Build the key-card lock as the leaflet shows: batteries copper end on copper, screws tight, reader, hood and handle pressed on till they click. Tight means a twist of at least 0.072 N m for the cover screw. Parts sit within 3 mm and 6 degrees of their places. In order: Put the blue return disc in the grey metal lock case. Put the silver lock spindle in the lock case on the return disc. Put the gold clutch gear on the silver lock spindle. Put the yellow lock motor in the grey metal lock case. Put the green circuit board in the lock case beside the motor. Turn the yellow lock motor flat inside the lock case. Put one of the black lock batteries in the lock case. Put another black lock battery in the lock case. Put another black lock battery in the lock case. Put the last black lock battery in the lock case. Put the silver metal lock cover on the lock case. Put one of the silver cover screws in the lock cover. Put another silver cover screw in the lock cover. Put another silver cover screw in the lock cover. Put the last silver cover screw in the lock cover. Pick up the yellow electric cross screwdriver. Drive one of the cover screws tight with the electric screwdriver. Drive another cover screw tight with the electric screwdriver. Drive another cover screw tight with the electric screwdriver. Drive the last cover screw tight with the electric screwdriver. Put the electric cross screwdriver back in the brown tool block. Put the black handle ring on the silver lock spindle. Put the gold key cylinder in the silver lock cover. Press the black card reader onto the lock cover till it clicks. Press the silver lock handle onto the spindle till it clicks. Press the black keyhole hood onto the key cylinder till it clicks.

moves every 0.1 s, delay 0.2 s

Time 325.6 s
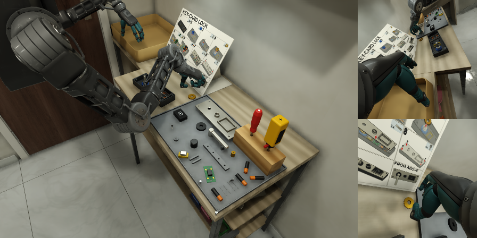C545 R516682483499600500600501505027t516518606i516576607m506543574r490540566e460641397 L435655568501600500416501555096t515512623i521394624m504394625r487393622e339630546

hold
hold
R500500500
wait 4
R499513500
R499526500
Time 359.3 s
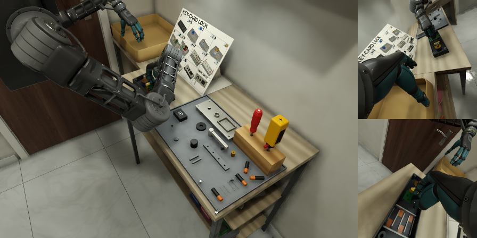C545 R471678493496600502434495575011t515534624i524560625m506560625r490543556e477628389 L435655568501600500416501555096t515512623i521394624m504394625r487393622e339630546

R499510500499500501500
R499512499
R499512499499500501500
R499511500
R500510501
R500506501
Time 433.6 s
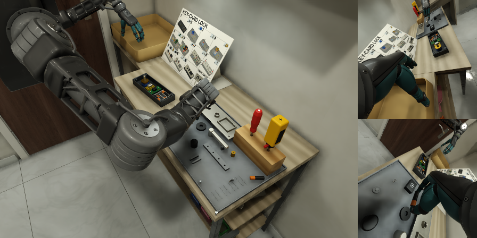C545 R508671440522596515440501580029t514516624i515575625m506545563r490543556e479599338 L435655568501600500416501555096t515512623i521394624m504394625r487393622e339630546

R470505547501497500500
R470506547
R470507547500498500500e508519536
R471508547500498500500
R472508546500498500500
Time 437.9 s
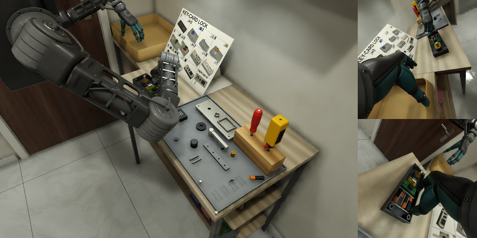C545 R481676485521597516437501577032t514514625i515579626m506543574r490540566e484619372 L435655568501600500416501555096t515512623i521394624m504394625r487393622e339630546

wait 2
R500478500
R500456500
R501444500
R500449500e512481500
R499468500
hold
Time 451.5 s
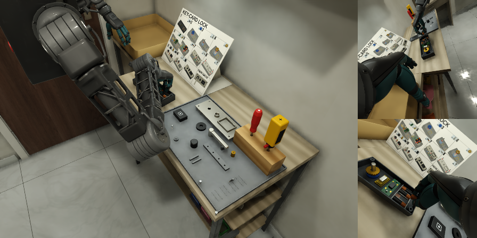C545 R480677479499600502570499572009t515535624i524558625m506558625r490543556e475636371 L418655558500600501416499555096t515512623i521394624m504394625r487393622e323630536

R495503506500501500500
hold
hold
hold
hold
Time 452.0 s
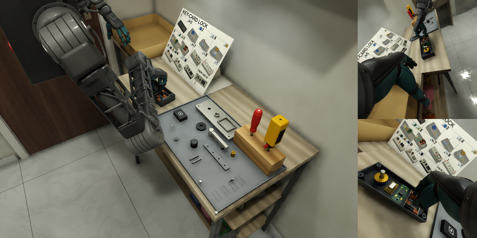C545 R476679483499600502573499569009t515535624i523558625m506558625r490543556e472639375 L418655558500600501416500555096t515512623i521394624m504394625r487393622e323630535

hold
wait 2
R501506500
R501512499
R501515499499501501500
R501514499
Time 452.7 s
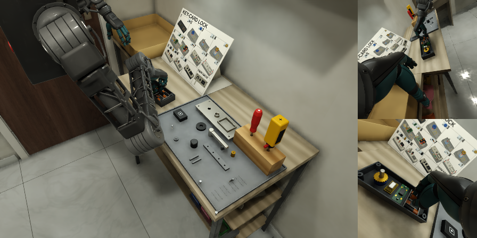C545 R476681483499600502572499569009t515535624i523558625m506558625r490543556e472639375 L418655558500600501416500555096t515512623i521394624m504394625r487393622e323630535

R501509500
hold
R500502499
hold
hold
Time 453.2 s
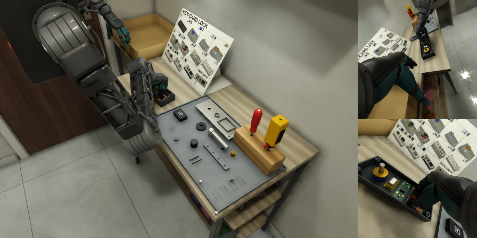C545 R476686483498600501573500568009t515535624i523558625m506558625r490543556e471640375 L418655558500600501416500555096t515512623i521394624m504394625r487393622e323630535

Rt500509497i499496498m500496498
Rt500503499i500499499m500499499
Rt500499500i500501500m500501500
Rt500497500i500503500m500503500
hold
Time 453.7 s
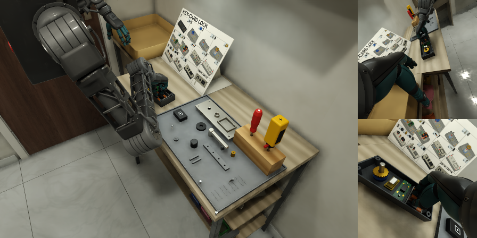C545 R476686483498600501573500568011t515534624i524559625m506559625r490543556e471640374 L418655558500600501416500555096t515512623i521394624m504394625r487393622e323630535

Ri500502500m500502500r500499502
Rr500499505
Rr500497506
R500498500r500498506
R500485500r500499505
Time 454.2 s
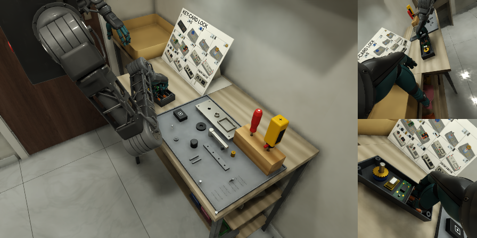C545 R476686483499600501573500568015t515531624i523562625m506562625r490541561e471640374 L418655558500600501416500555096t515512623i521394624m504394625r487393622e323630535

R500473500e508496503
R501475500
R501485500
R499494500
R499497501
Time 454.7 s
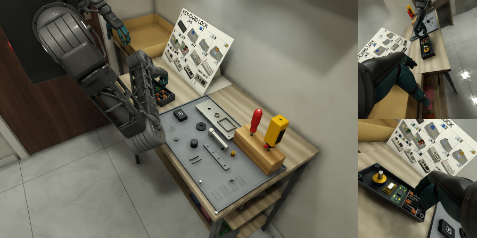C545 R477676483499600501573500568015t515531624i523562625m506562625r490540566e473639375 L418655558500600501416500555096t515512623i521394624m504394625r487393622e323630535

hold
hold
hold
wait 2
R500479500
R500458500
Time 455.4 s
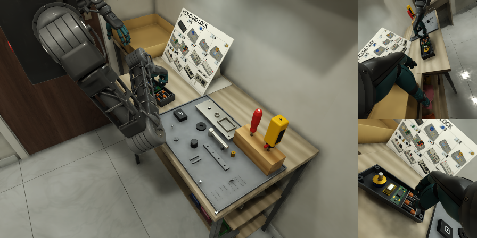C545 R476676483498600501573500568015t515531624i523562625m506562625r490540566e474639376 L418655558500600501416500555096t515512623i521394624m504394625r487393622e323630535

R501447500
R500452500e513495516
R500470500
R500489500
hold
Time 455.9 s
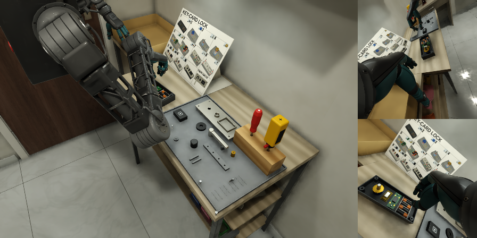C545 R476654483498600501573500568015t515531624i523562625m506562625r490540566e478637382 L418655558500600501416500555096t515512623i521394624m504394625r487393622e323630535

hold
B499500500
B490500500
B476500500
B460500500
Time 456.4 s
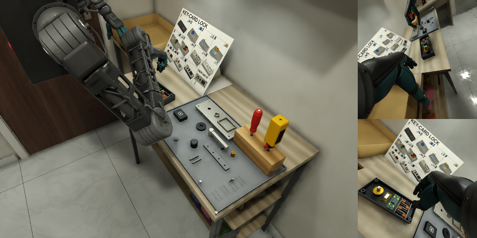C545 R476654483498600501573500568015t515531624i523562625m506562625r490540566e477637381 L418655558500600501416500555096t515512623i521394624m504394625r487393622e322630535

B450500500
B447500500
B453501500
B465501500
B482500500
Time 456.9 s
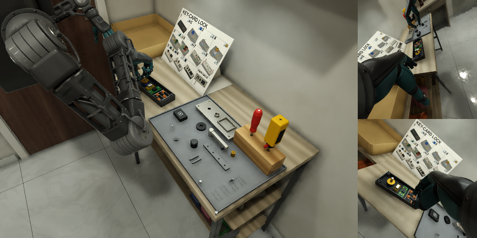C545 R456654471498600501573501568015t515531624i523562625m506562625r490540566e457637369 L398655546500600500416499555096t515512623i521394624m504394625r487393622e301630523

hold
hold
R502499502
hold
hold
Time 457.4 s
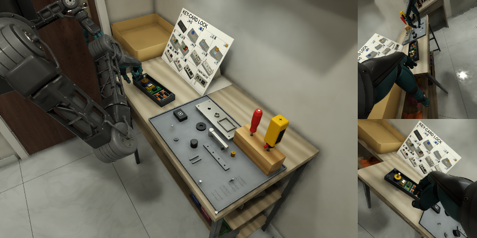C545 R451654468498600501573500568015t515531624i523562625m506562625r490540566e453637367 L393655543500600501416500555096t515512623i521394624m504394625r487393622e298630520

hold
hold
hold
hold
Re510493500
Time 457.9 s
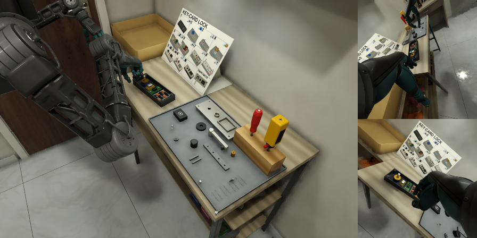C545 R451654468498600501573500568015t515531624i523562625m506562625r490540566e453637367 L393655543500600501416500555096t515512623i521394624m504394625r487393622e298630520

Re522483499
Re529475500
R500500499e529473501
R500501499e528472502
Re526471503
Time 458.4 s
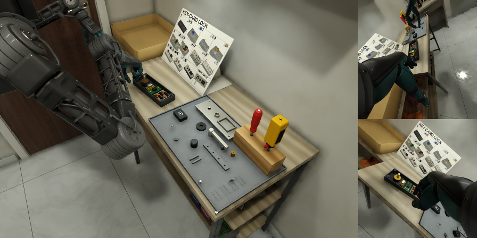C545 R451654468499600501573500568015t515531624i523562625m506562625r490540566e464628367 L393655543500600501416500555096t515512623i521394624m504394625r487393622e298630520

Re524470504
R500500500e522470505
R500501499e520470506
Re519468507
Re517469508
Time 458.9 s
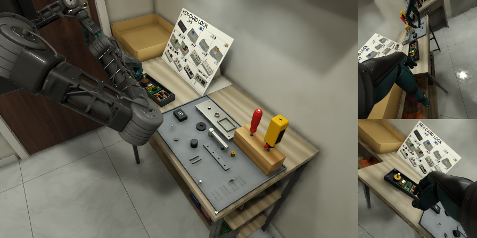C545 R451654468499600502573500568015t515531624i523562625m506562625r490540566e476612369 L393655543500600501416500555096t515512623i521394624m504394625r487393622e298630520

R501500500499500501500e515469509
Re514468510
R500500499e513465511
R500500499e511466512
Re509466513
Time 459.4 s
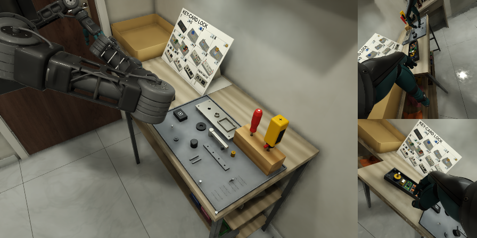C545 R451654468498600501573500568015t515531624i523562625m506562625r490540566e484595374 L393655543500600501416500555096t515512623i521394624m504394625r487393622e298630520

R500500500e507466514
Re505466515
R501500499e503470513
R501500499499500500500
hold
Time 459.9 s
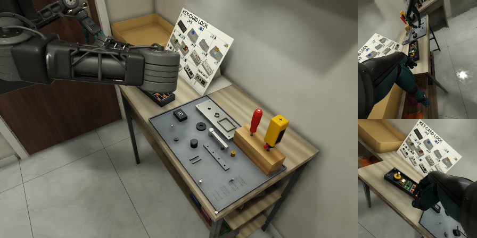C545 R451654468498600502573500568015t515531624i523562625m506562625r490540566e487578381 L393655543500600501416500555096t515512623i521394624m504394625r487393622e298630520

hold
hold
R514499497500508500500t500488500i500513500m500513500 L501498517
R528499493500516499500t500480500i500521500m500520500 L501496534
R536499491500519499500 L502498543
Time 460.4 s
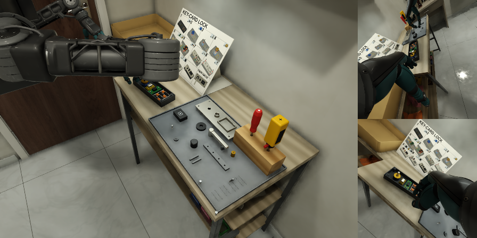C545 R453654467498600501576501565021t515529624i524565625m506565625r490540566e487577381 L393655545500600501416500555096t515512623i521394624m504394625r487393622e298629522

R535499491500519499500m500509500e500498490 L502503539
R534499490500519500500i500502500 L501504524
R535499490500520499500
R535501490499520499500
R535502490499519499500
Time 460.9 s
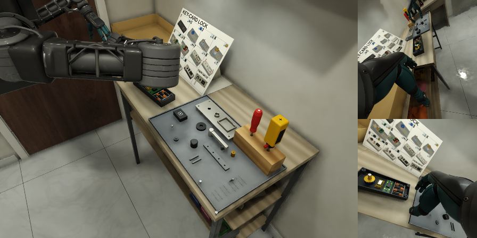C545 R471653462499600501594500535056t515511624i524582625m506582625r490540566e487577375 L393655561500600500416500555096t515512623i521394624m504394625r487393622e303627529

R535503491500519500500e500499496
R535504491500519499500
R535505491499519499500
R534505491499519500500
R534506491500519500500
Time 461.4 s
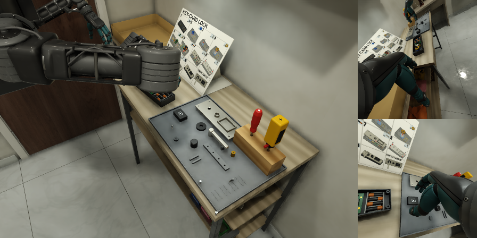C545 R490655457500600500600500500056t515511624i524582625m506582625r490540566e487578373 L393655560500600501416500555096t515512623i521394624m504394625r487393622e303628529

R535507490500520499500
R535508490500520499500
R534509491500519499500e500502508
R535509491499519499500e500503510
R535510491499519499500e499507509
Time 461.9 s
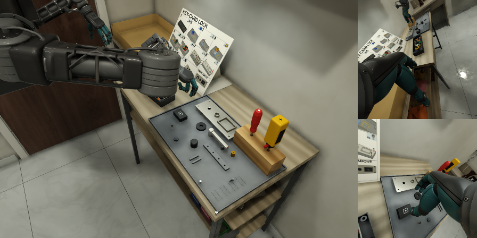C545 R508659452500600500594500465056t515511624i524582625m506582625r490540566e487581374 L393655560500600501416500555096t515512623i521394624m504394625r487393622e303627529

R535512491500519500500e499509511
R535513491500519500500
R535513491500519499500
R535513491500519499500
R535514490500519499500
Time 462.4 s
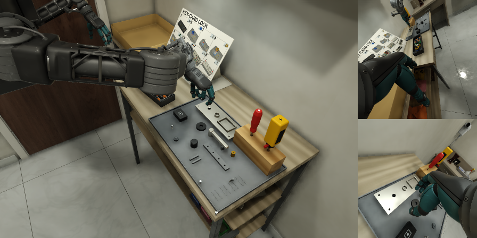C545 R526665447500600499576499435056t515511624i524582625m506582625r490540566e486585381 L393655560500600501416500555096t515512623i521394624m504394625r487393622e303627529

R534514491500518500500
R527511493500514500500
R519508495500510499500
R512505497500507499500
R507503498
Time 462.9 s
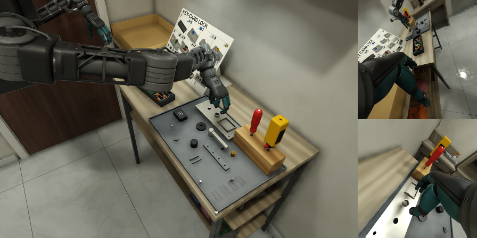C545 R542672442500600499554499416056t515511624i524582625m506582625r490540566e484591391 L393655560500600501416500555096t515512623i521394624m504394625r487393622e303627529

hold
hold
R500500500
R500500500500501500500
hold
hold
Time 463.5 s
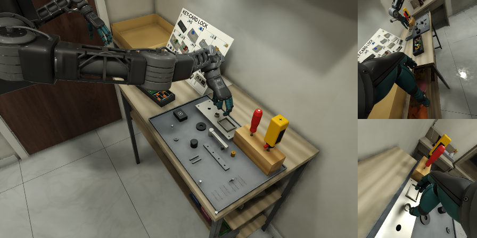C545 R543673442500600499551499414056t515511624i524582625m506582625r490540566e484592393 L393655560500600501416500555096t515512623i521394624m504394625r487393622e303627529

hold
R498513501501500499500
R497526501502500499500e496510506
R497529501
R499522500501500500500
R500513501
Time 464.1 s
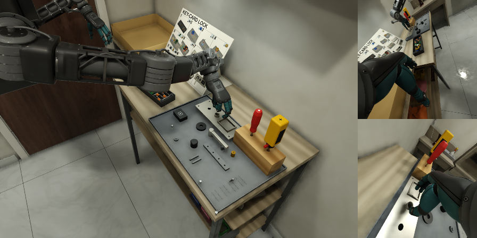C545 R542680442500600500551500414056t515511624i524582625m506582625r490540566e482596396 L393655560500600501416500555096t515512623i521394624m504394625r487393622e303627529

R500506500
hold
hold
Rt500506500i500495500m500495500
hold
Rt500506500i500495500m500495500
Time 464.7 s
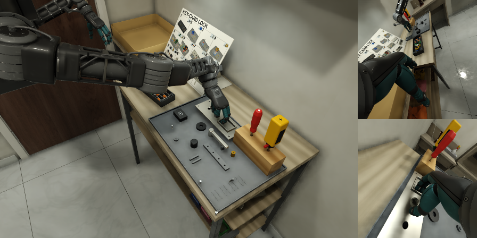C545 R542684442501600501551501414056t515511624i524582625m506583625r490540566e481598397 L393655560500600501416500555096t515512623i521394624m504394625r487393622e303627529

Rt500504500i500499500m500495500
Rt500504500m500495500
Ri500497500m500498500
Rt501514498i499492499m500494498r500500498
Rt502523495i499488498m500489497r500500497
Rt502524494i499487498m500488497r500500497
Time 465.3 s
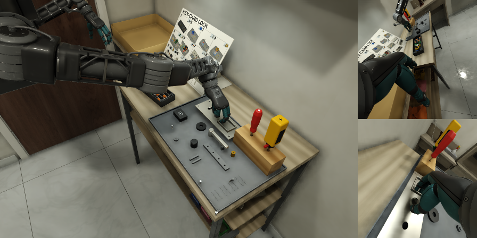C545 R542684442501600501551500414044t515518624i524577625m506577625r490540565e481598397 L393655560500600501416500555096t515512623i521394624m504394625r487393622e303627529

Rt502525493i499485497m500486496r500500497
Rr500500497
Rr500500497
R500499500t503525494r500501497
R500495500
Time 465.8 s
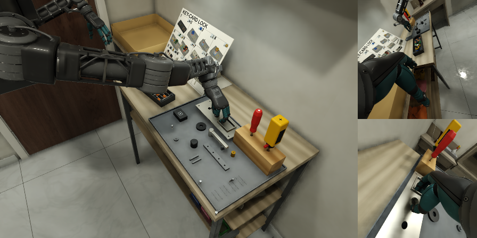C545 R542685442501600501551501414042t514520624i524576625m507576625r490540560e481598397 L393655560500600501416500555096t515512623i521394624m504394625r487393622e303627529

R501489500
R502479500m499488497r500501498
R502473499
R500477499
R500485500r500501499
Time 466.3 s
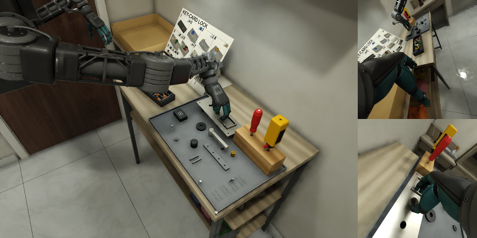C545 R542677442501600501551501414041t515519624i524576625m506575625r490542557e483594394 L393655560500600501416500555096t515512623i521394624m504394625r487393622e303627529

R499493501
hold
hold
R501499499
hold
hold
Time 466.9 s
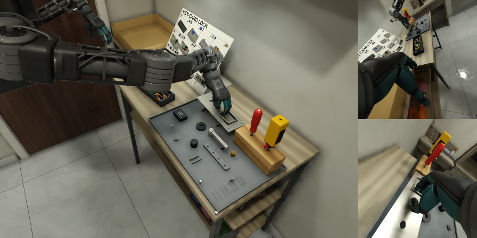C545 R542673442500600501551501414041t515519624i524576625m506575625r490543556e484592392 L393655560500600501416500555096t515512623i521394624m504394625r487393622e303627529

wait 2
R487495507500499500500
R474491514500498500500e503493497
R468489518500498500500e503492500
R469490518500498500500
R469490518500498501500
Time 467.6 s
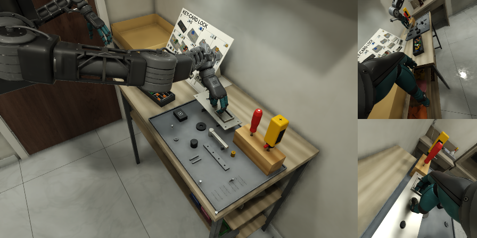C545 R536671446501600501552501415041t515519624i524576625m506575625r490543556e484590391 L393655560500600501416500555096t515512623i521394624m504394625r487393622e303627529

R469491518500498501500
R468492518500498500500
R468493518500497500500
R468494517e499497510
R468494517500498501500
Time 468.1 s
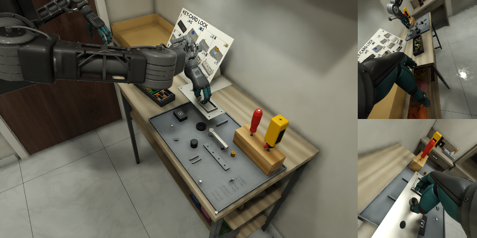C545 R517666456501600501556501417041t515519624i524576625m506575625r490543556e484590393 L393655560500600501416500555096t515512623i521394624m504394625r487393622e303627529

R468495518500497500500
R468497518
R467498518500498500500
R468498519500497501500
R468499519
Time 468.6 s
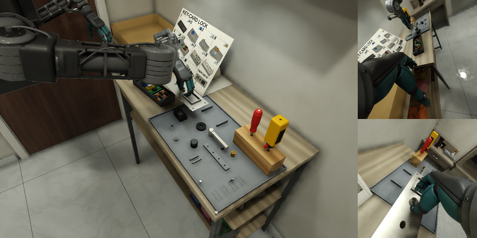C545 R500664466501600502559501420041t515519624i524576625m506575625r490543556e482591399 L393655560500600501416500555096t515512623i521394624m504394625r487393622e303627529

R468500518500498500500e493503519
R468501517500497500500e493501519
R468502518500497500500
R468503518500498500500
R467504518500498500500
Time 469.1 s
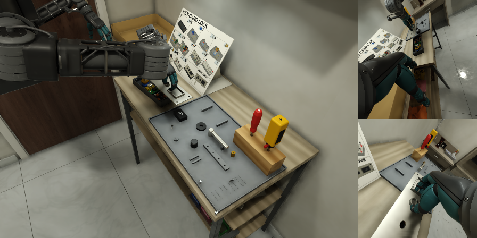C545 R483665475500600501564501423041t515519624i524576625m506575625r490543556e479593409 L393655560500600501416500555096t515512623i521394624m504394625r487393622e303627529

R468505518500497500500
R469506518
R469506518500498500500
R470505517500498500500e485504521
R478504512500498500500
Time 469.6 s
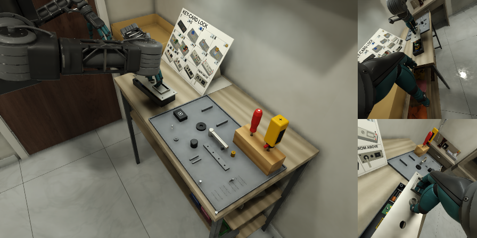C545 R468668484500600501566501425041t515519624i524576625m506575625r490543556e471598420 L393655560500600501416500555096t515512623i521394624m504394625r487393622e303627529

R488502507
hold
R499499501
hold
hold
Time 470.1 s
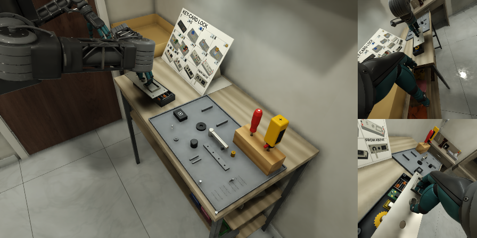C545 R460669488500600501568501426041t515519624i524576625m506575625r490543556e468598424 L393655560500600501416500555096t515512623i521394624m504394625r487393622e303627529

hold
hold
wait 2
R506501505
R512503511500499500500
R515503514
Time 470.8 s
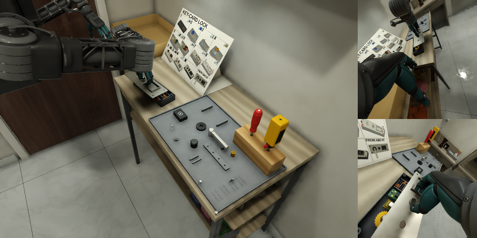C545 R461670490500600501568501426041t515519624i524576625m506575625r490543556e467598425 L393655560500600501416500555096t515512623i521394624m504394625r487393622e303627529

R514502514
R512502512501499500500t501525493i499486498m500489497e494505504
R509502509e494508504
R505503504500500500500
R502502502
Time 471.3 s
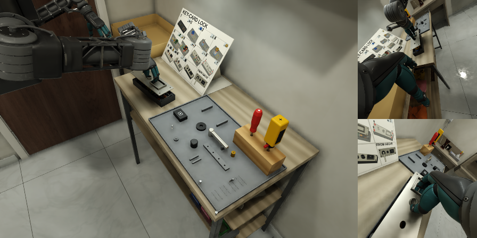C545 R467672496499600501569501427041t514520624i524576625m506576625r490543556e464600428 L393655560500600501416500555096t515512623i521394624m504394625r487393622e303627529

R500502501
R500502500
R500504500
R500506500e497507499
hold
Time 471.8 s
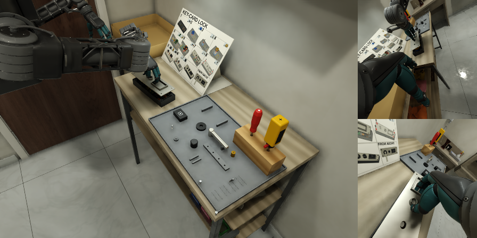C545 R467673496499600501569501427041t514520624i524576626m506576625r490543556e463601428 L393655560500600501416500555096t515512623i521394624m504394625r487393622e303627529

hold
Rt503525494
hold
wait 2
R501504500
R501508500
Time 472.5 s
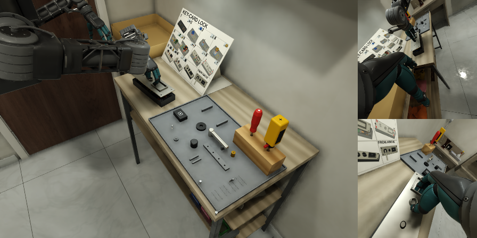C545 R467675496499600501569501427041t514520624i524576626m506576625r490543556e463603428 L393655560500600501416500555096t515512623i521394624m504394625r487393622e303627529

R500511500
R500510500e495509499
R500508500e495511498
R500506500t504525493i498486497e496509498
R500504500
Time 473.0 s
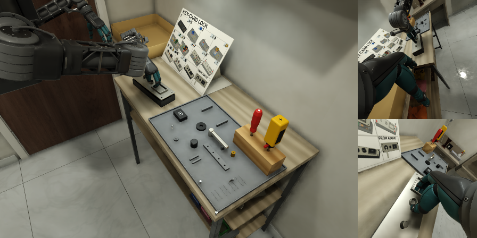C545 R467679496499600501569501427041t514520624i524576626m506576625r490543556e460606428 L393655560500600501416500555096t515512623i521394624m504394625r487393622e303627529

hold
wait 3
R501499499
R501499499500501500500
R501499499
hold
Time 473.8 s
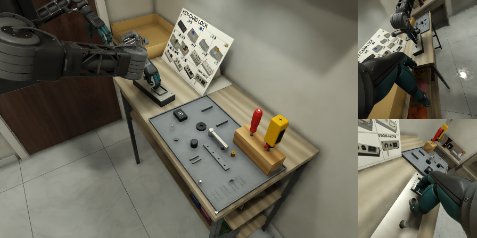C545 R467681495499600501569501427041t515520624i523576625m506575625r490543556e460608428 L393655560500600501416500555096t515512623i521394624m504394625r487393622e303627529

hold
hold
hold
hold
R501499501
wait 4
